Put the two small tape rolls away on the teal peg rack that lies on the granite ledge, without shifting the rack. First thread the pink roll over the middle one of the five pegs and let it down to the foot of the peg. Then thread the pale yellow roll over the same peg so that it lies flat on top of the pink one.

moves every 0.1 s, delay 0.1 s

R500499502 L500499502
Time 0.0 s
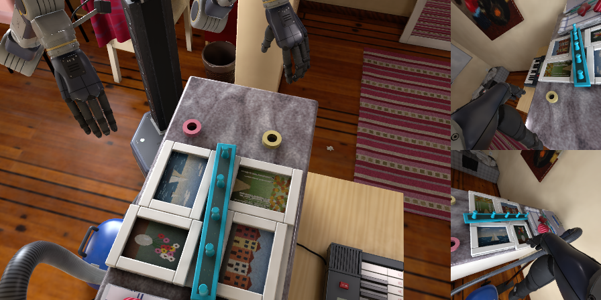C558 R437653372500600501551501414096t515488623i521606624m504606625r487607622l472604602e377658420 L537659413500600500449500586096t515512623i521394624m504394625r487393622l472396602e493667471

hold
Ri501500500r500489501l500498501
Ri502500500m501500500r500458494l502476507
Rm502500500r502436467l506446496
Rr503448447l507438468
Ri501500500r502476454l504461454
Rr501496475l502487462
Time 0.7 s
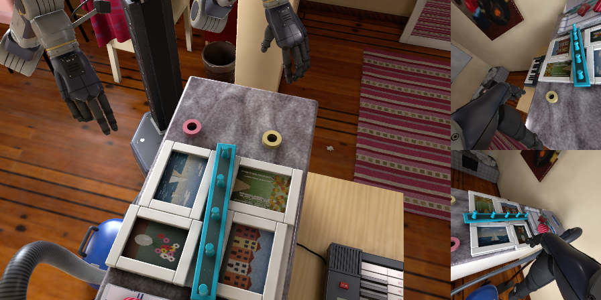C558 R437653372500600501551501414096t515488623i523606624m506606625r489544592l477551599e377658420 L537658413500600500449500586096t515512623i521394624m504394625r487393622l472396602e493667471

Rr500500493l500501484
Rt500501500i500499500m500499500r500500496l501500495 L501500502
R508503505t500509501i500488501m500491500r500500498l501500497 L510499510
R518508511500502499500t500511501i500485501m500488500 L524496524
R530513518500503498500t500514501i500487500m500488500l500500499 L534494532
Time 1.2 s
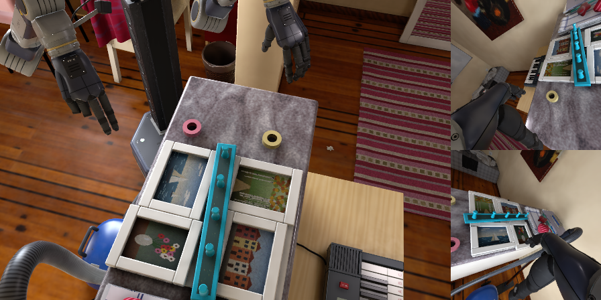C558 R440654373501600501551501414092t515493624i524598625m506601625r490540566l479539560e379659420 L540658416501600500449500586096t515512623i521394624m504394625r487393622l472396602e496667471

R539517523500502498500t500506500i500496500m500495500 L538493533
R542520524500502499500t500505500i500498500m501495500 L537492532
R542522524501502499500t500504500i500498500m500498500e521510498 L535492531
R540523524501502498500t500509501i500495501m500495500r500501498l500500498e520511500 L534492531
R539525525500503498500t500501500i501500500m500498500r500501500l501500500e522513503 L534492532
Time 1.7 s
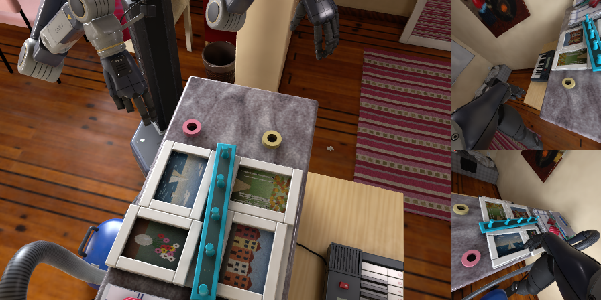C558 R459664383503600502547500412072t515503624i523589625m506591625r490540566l479539560e388665420 L558655431500600500449500586096t515512623i521394624m504394625r487393622l472396602e506665469

R538528524500503498500i500501500e522515506 L526493524
R536532522500502498500r500500501l500500501e519516510 L511497511
R528534517500502498500e512517513
R517533511500502498500e505517516
R508527507500502498500e501514515
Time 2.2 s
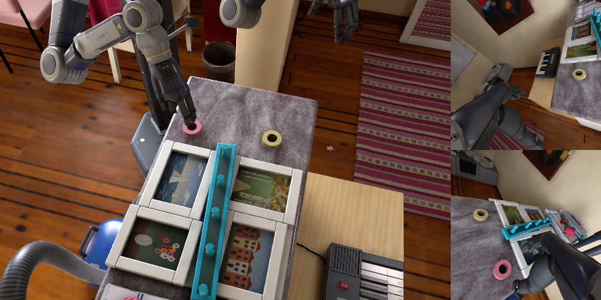C558 R479681395507600502543499410069t515505624i524589625m506589625r490541566l479539560e399673424 L569652441500600500449500586096t515512623i521394624m504394625r487393622l472396602e515662468

R503520504
R501511502501501499500 L500499501
R500504501
R500500501
hold
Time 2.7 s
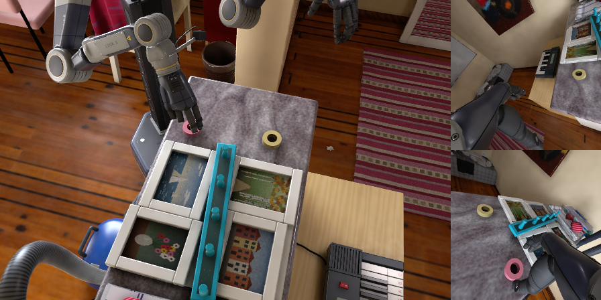C558 R482691396509600503540499409069t515505624i524589625m506589625r490541566l478539560e399678430 L569652440500600500449500586096t515512623i521394624m504394625r487393622l472396602e515662468

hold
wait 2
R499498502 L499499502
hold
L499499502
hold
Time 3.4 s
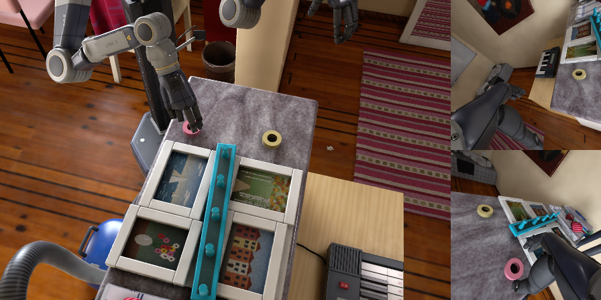C558 R482690397509600503541499409069t515505624i524589625m506589625r490541566l478539560e399678430 L569652441500600500449500586096t515512623i521394624m504394625r487393622l472396602e515662468

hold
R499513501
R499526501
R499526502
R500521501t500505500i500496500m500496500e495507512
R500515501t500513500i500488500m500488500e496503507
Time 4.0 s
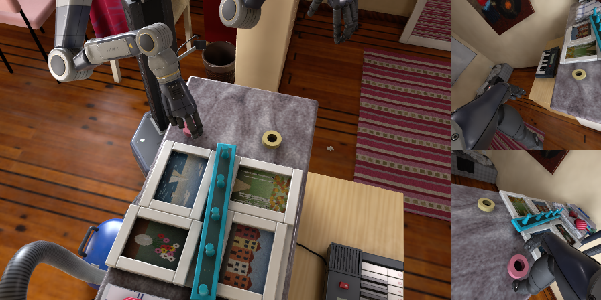C558 R482699397509600503541499409069t515504624i524589625m506589625r490541566l478539560e397682435 L569652441500600500449500586096t515512623i521394624m504394625r487393622l472396602e515662468

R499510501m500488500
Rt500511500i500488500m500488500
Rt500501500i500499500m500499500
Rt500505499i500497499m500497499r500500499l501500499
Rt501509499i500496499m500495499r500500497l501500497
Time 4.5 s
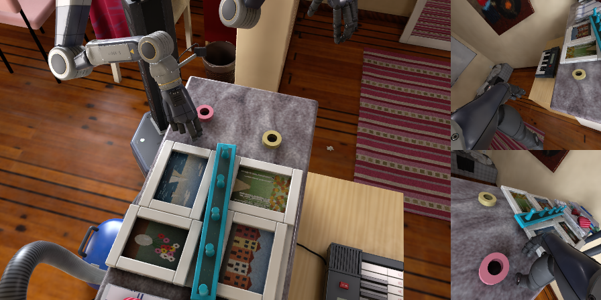C558 R482704397509600503541499409042t515518624i524575626m506576625r490541566l478539560e396683438 L569652441500600500449500586096t515512623i521394624m504394625r487393622l472396602e515662468

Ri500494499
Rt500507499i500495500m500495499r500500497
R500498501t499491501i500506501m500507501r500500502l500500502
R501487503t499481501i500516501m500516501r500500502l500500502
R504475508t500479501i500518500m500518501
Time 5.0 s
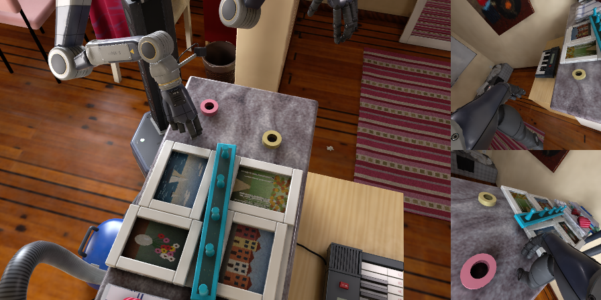C558 R482703397509600503540499409036t515522624i524574625m506574625r490540564l479539558e396682437 L569652441500600500449500586096t515512623i521394624m504394625r487393622l472396602e515662468

R512470521t500486500i500512500r500500502l500500501
R519471532r500500501
R521481534e526492483
R519492531e522494489
R514497523
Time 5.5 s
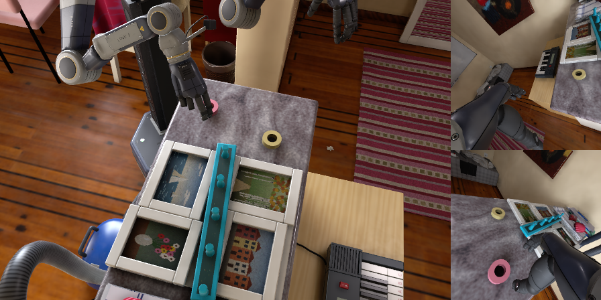C558 R489690408509600503540499409069t515505624i524589626m506589625r490540566l479539559e406679429 L569652441500600500449500586096t515512623i521394624m504394625r487393622l472396602e515662468

R508499515
R503500508
hold
hold
hold
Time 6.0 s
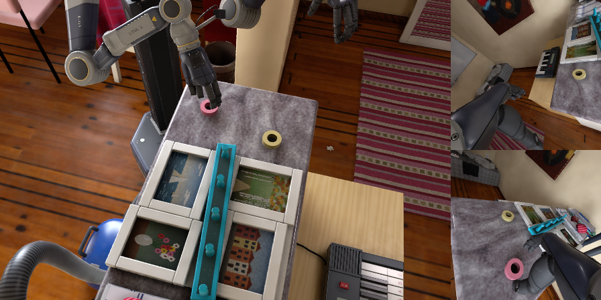C558 R494690416509600503540499409070t515504624i524589626m506589625r490540566l479539559e411678428 L569652441500600500449500586096t515512623i521394624m504394625r487393622l472396602e515662468

hold
R499514500
R498527499
R498527500
R500522501t500505500i500497500m500496500
R500516501t500513500i500489500m500488500e494504506
